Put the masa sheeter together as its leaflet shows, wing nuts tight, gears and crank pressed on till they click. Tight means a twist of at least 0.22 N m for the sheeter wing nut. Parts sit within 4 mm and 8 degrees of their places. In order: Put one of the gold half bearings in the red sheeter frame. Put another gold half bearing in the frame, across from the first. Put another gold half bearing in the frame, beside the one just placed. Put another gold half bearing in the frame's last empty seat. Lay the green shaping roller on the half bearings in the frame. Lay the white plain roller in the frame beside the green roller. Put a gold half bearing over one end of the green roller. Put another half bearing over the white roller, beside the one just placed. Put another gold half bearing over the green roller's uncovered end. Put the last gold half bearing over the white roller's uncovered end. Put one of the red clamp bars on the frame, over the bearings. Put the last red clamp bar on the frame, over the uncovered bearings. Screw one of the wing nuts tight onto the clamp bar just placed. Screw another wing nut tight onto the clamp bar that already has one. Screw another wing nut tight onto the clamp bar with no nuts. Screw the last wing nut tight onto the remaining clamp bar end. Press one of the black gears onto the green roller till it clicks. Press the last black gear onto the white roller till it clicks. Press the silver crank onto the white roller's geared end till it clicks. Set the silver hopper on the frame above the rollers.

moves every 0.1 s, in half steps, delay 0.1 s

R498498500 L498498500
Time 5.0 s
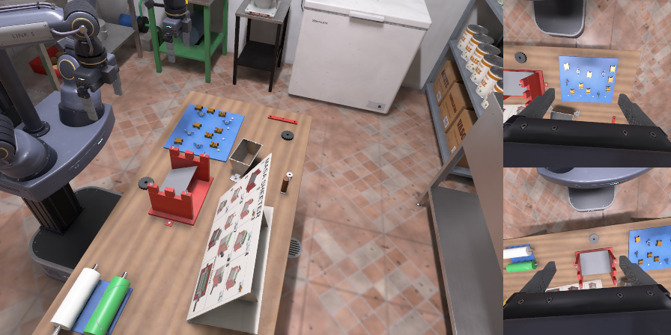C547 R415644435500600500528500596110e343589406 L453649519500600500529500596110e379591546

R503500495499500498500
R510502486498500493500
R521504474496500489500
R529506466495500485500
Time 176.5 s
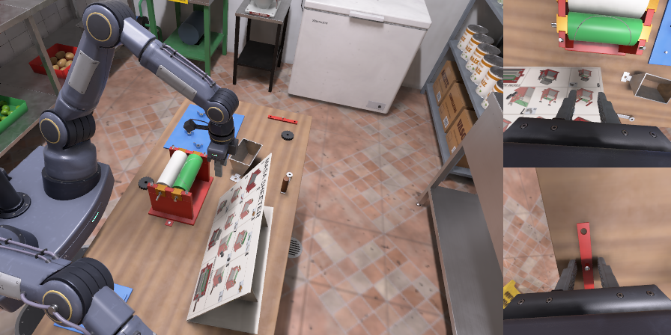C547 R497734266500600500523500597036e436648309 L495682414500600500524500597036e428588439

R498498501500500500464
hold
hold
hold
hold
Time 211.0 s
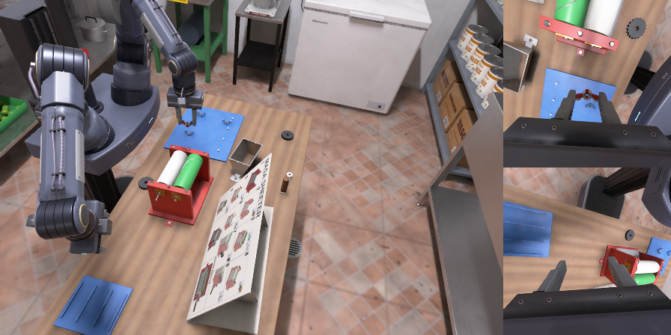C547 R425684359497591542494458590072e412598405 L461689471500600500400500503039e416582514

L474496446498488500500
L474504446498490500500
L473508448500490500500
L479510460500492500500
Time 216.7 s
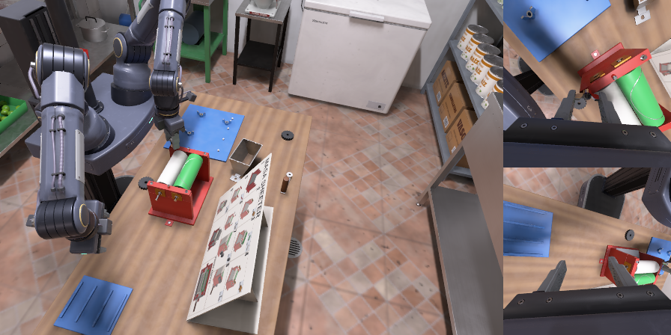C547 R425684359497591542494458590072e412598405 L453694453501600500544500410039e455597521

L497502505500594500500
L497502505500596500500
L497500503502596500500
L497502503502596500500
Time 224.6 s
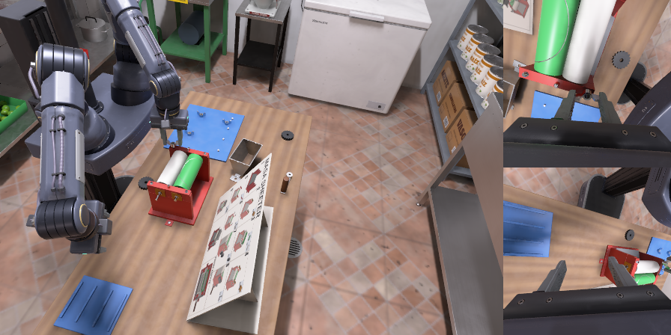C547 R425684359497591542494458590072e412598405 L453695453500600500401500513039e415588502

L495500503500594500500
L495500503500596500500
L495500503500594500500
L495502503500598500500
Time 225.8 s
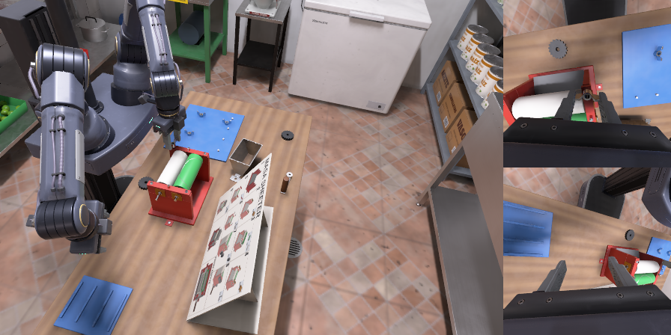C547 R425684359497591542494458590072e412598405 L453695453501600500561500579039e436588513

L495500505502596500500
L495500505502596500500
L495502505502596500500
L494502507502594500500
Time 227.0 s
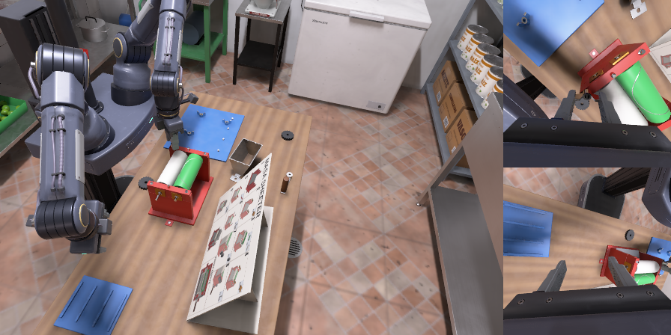C547 R425684359497591542494458590072e412598405 L453695453500600500536500407039e455597521

L497500505500596498500
L497500505500596500500
L497502503500594500500
L497502503500594500500
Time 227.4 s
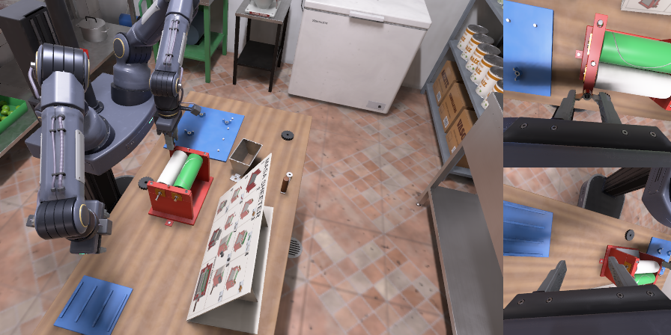C547 R425684359497591542494458590072e412598405 L453695453500600500466500406039e461601523

L497500503502594500500
L497500503502594500500
L497500503500594500500
L497500503500586500500
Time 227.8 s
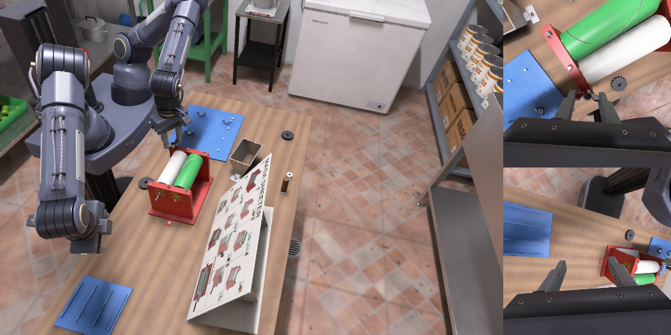C547 R425684359497591542494458590072e412598405 L453695453500600500414500449039e466606524

L497500503500568500500
L497500503500542500500
L497500503500520500500
hold
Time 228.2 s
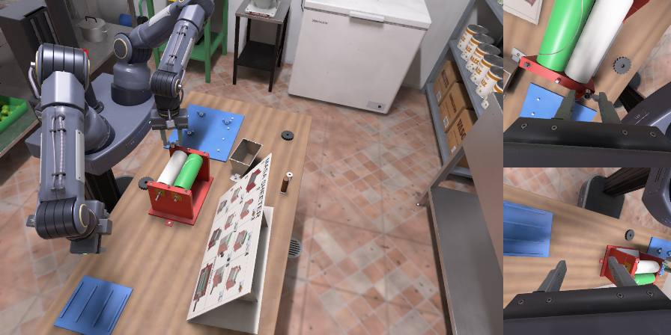C547 R425684359497591542494458590072e412598405 L453695453500600500401500489039e468609525

hold
L495500503500500500514
L495500503500500500510
hold
hold
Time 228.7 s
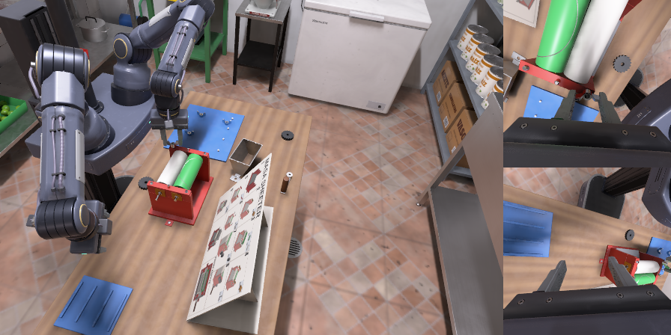C547 R425684359497591542494458590072e412598405 L452695453500600500400500491046e468609525

hold
hold
L500500502500496500500
L500498502500478500500
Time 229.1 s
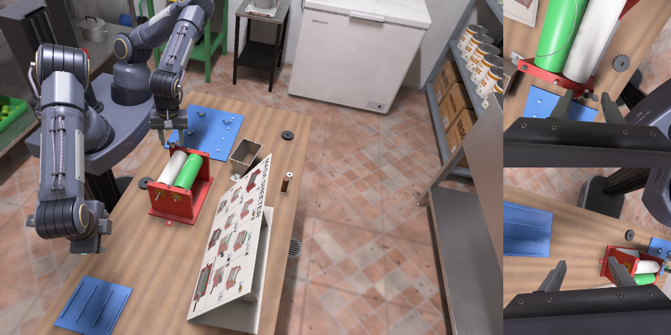C547 R425684359497591542494458590072e412598405 L452695453500600500401500490049e468609525

L500498502500456500500
L500498502500428500500
L499500504500406500500
L500498502500398498500
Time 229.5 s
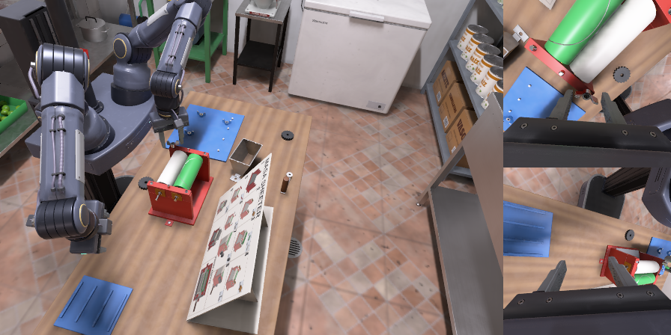C547 R425684359497591542494458590072e412598405 L452695453500600500418500443049e464605524

L499498504500396500500
L498498501498396500500
L500498502500396500500
L500498502500394500500
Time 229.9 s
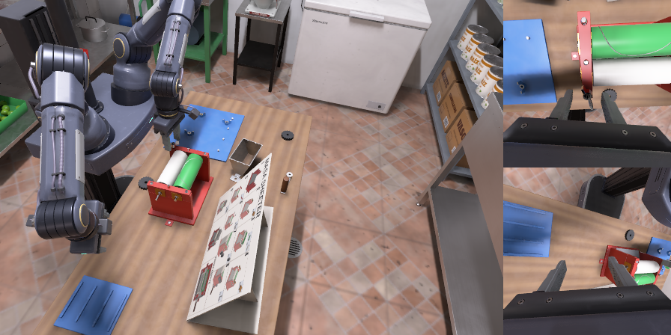C547 R425684359497591542494458590072e412598405 L452695453500600500482500402049e458599522

L500498502500394500500
L497498503500396500500
L499498504500396500500
L499500504500396500500
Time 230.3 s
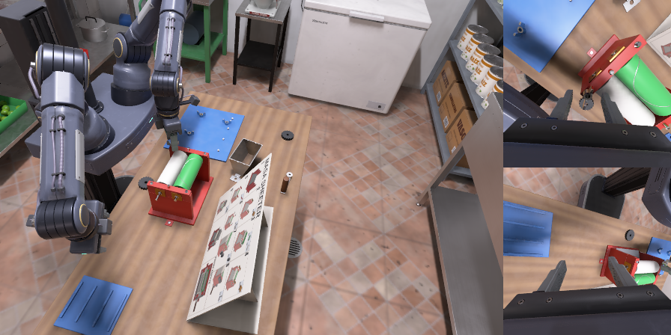C547 R425684359497591542494458590072e412598405 L452695453500600500557500418049e452595520

L500498502500396498500
L500498502500398500500
L498498501500394500500
L499500504500394500500
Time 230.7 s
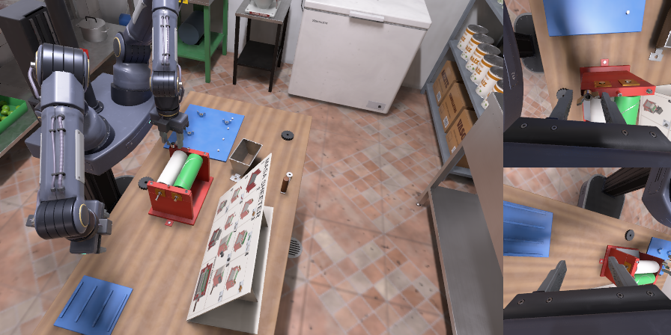C547 R425684359497591542494458590072e412598405 L452695453500600500598500483049e445591517

L498498501500396500500
L498498501500398500500
L500498502500394500500
L499498504500396500500
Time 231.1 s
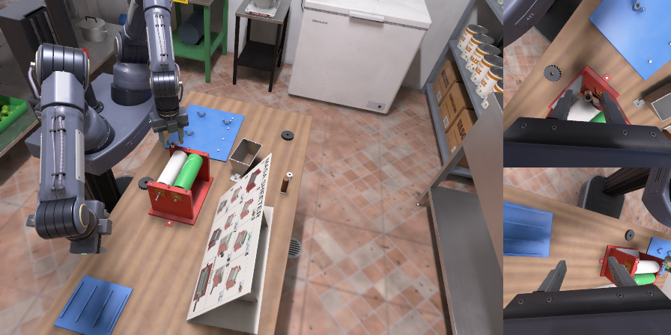C547 R425684359497591542494458590072e412598405 L452695453500600500582500557049e437589514

L499498504500396500500
L498500501500396500500
L498500501500396500500
L500498502500394500500
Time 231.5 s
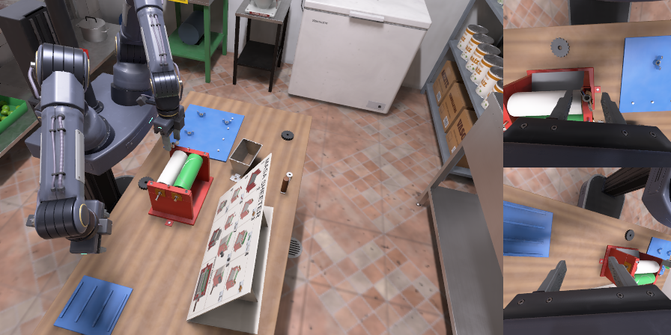C547 R425684359497591542494458590072e412598405 L452695453499600500517500599049e430588510

L499498504500396498500
L499500504500394498500
L498500501498398500500
L500498502498398500500
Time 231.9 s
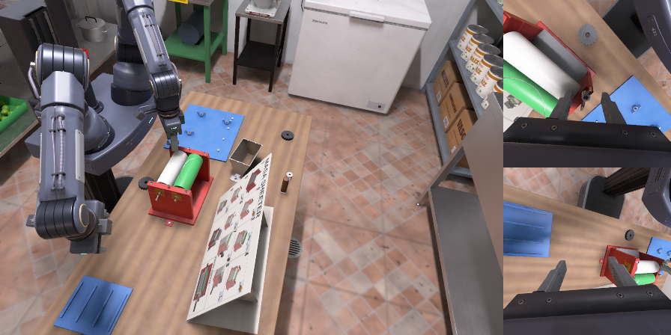C547 R425684359497591542494458590072e412598405 L452695453500600500443500582049e422587506

L500498502500394500500
L499498504500394500500
L498498501500398500500
L497498503500418500500
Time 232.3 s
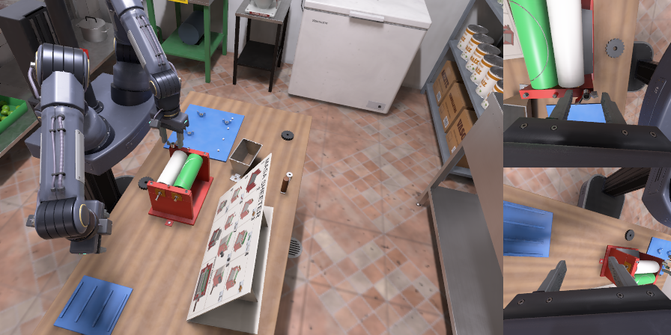C547 R425684359497591542494458590072e412598405 L452695453500600500402500518049e414588502

L500500502500442500500
L500500502500470500500
L500500502500490498500
hold
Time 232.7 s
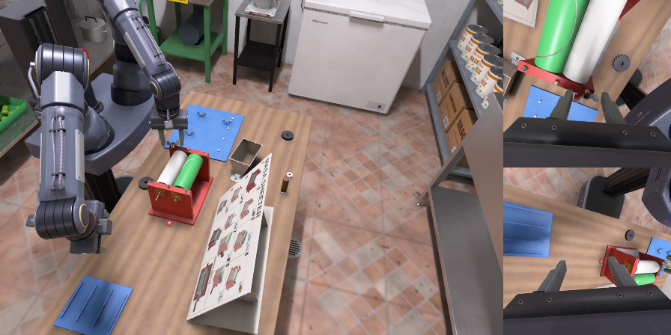C547 R425684359497591542494458590072e412598405 L452695453500600500400500490049e410589500

L497498503500500500479
hold
hold
hold
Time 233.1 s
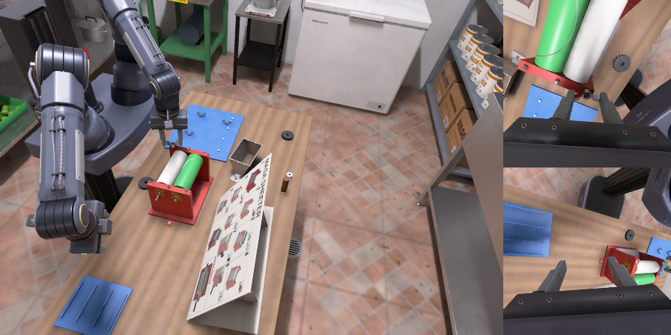C547 R425684359497591542494458590072e412598405 L453695453500600500401500490039e410589500

hold
hold
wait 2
L495500503500522500500
L495500503500546500500
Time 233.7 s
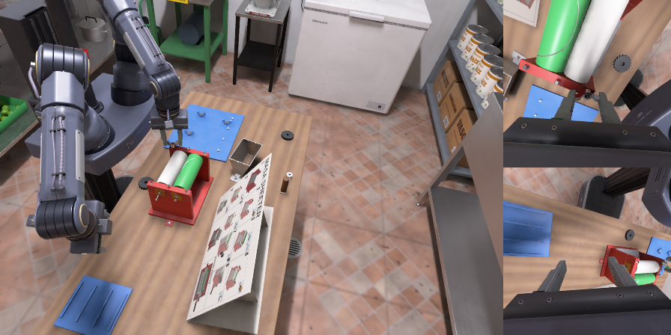C547 R425684359497591542494458590072e412598405 L453695453500600500400500496039e411589500

L495500503500570500500
L495500503500590500500
L495500503500600502500
L495500503500602502500
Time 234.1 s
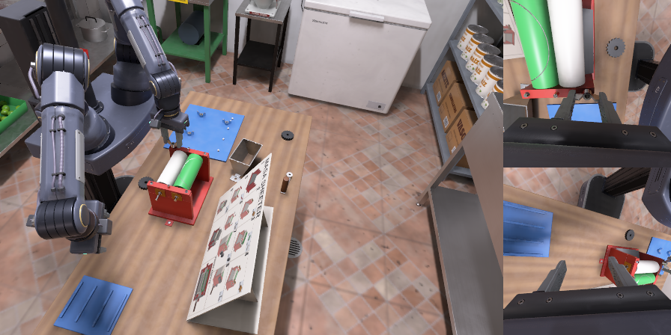C547 R425684359497591542494458590072e412598405 L453695453500600500415500553039e417587504

L495500503500604500500
L493500502500602500500
L493500502500600502500
L493500502501602502500
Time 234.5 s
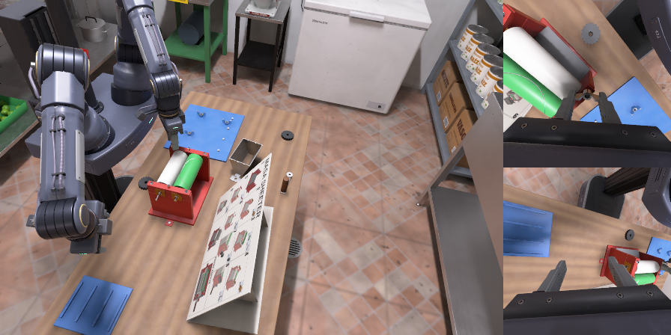C547 R425684359497591542494458590072e412598405 L453695453501600500473500596039e425587508

L493500504501602502500
L493500504501600502500
L493500504502600500500
L495500505502600500500
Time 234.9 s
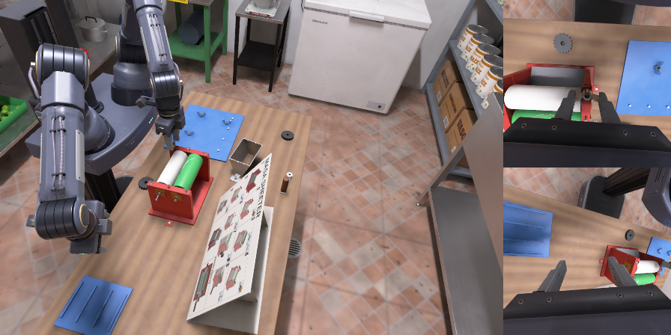C547 R425684359497591542494458590072e412598405 L453695453501600500545500589039e433588512

L494500507502600500500
L494500507502602500500
L494500507502602500500
L494500507502602500500
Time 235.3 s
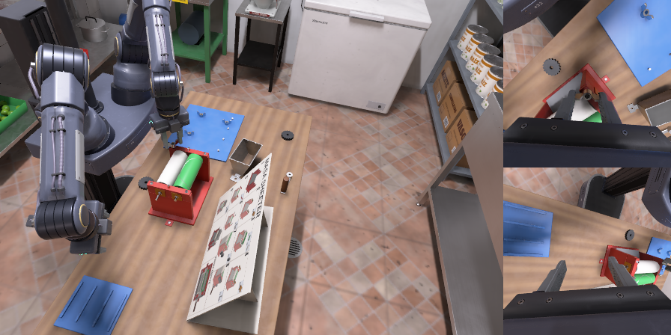C547 R425684359497591542494458590072e412598405 L453695452500600499593500536039e440590515

L494500507502602500500
L496500507502602499500
L496500507502600499500
L496498507502600499500
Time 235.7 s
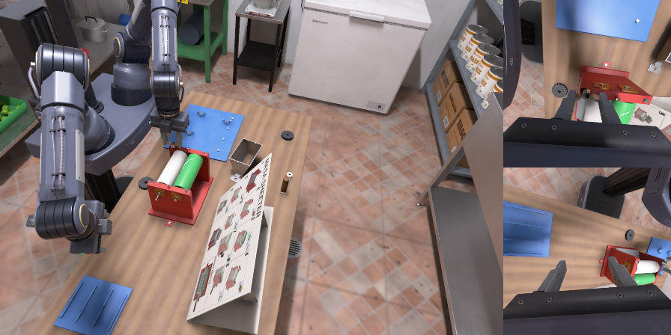C547 R425684359497591542494458590072e412598405 L453695452500600499593500463039e447592518

L496498507502600499500
L497498505500600498500
L499498506500602500500
L499498506500600500500
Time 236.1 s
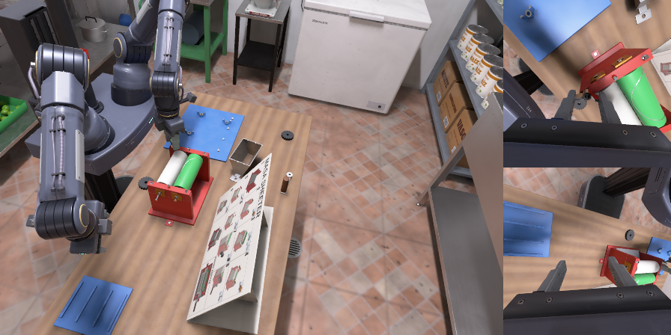C547 R425684359497591542494458590072e412598405 L453695453500600500544500410039e453596520

L499500506500600500500
L499500506500598500500
L499500504500602500500
L499500504500602500500
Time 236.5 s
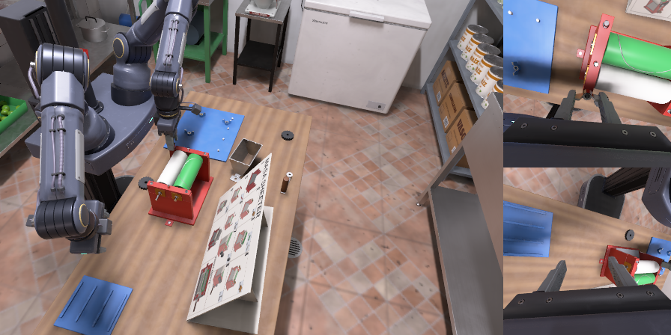C547 R425684359497591542494458590072e412598405 L452695453500600500472500404039e459600522

L499500504500600500500
L497500503500598500500
L497500503500600500500
L497500503500596500500
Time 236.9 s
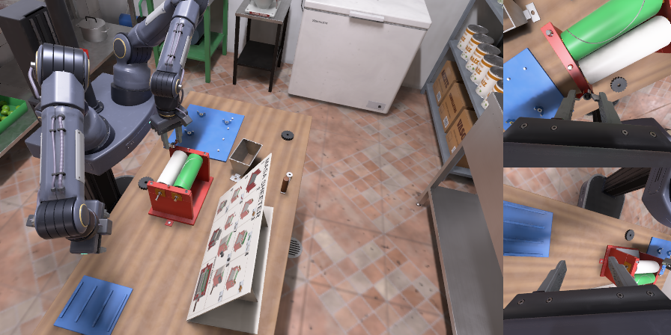C547 R425684359497591542494458590072e412598405 L453695453500600500414500449039e465605524

L497500503500578500500
L497500503500558500500
L497498503500530500500
hold
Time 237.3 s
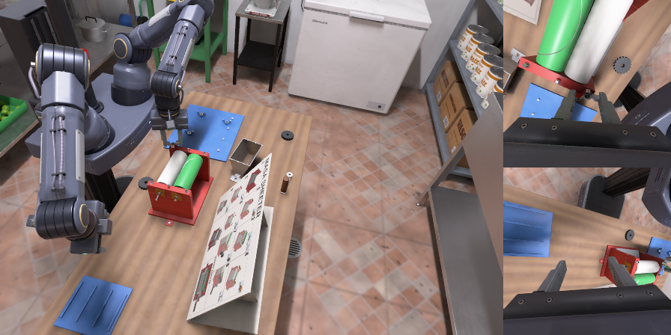C547 R425684359497591542494458590072e412598405 L453695453500600500400500490039e468608525

hold
L496498501500498500514
L496498501500498500510
hold
hold
